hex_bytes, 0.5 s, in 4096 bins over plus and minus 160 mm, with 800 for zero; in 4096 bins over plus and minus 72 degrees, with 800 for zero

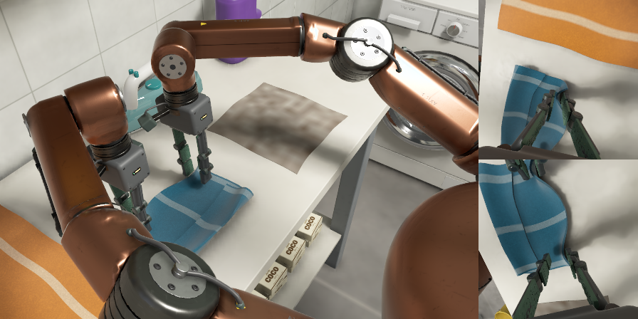R -92 682 689, 9 99 -6, -81 10 57, 37. L -193 681 543, 9 99 -6, -81 11 57, 18. Camera 727, 0 69 73, 100 0 0

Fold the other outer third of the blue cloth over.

81786484C796803800FF67F085B84F7927F9800FFF
